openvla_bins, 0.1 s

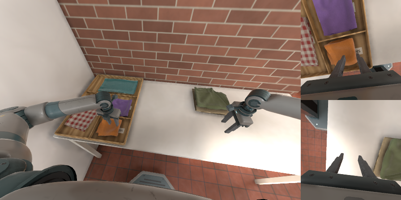R 465 161 669, 0 64 77, 14 -76 63, 60. L -253 161 748, -7 63 78, 98 20 -8, 44. Base. Head 8 50. Camera 1579, 0 -64 -77

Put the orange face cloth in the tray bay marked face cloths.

128 128 128 128 128 128 120 126 128 128 128 131 130 88 128 128 128 128 128
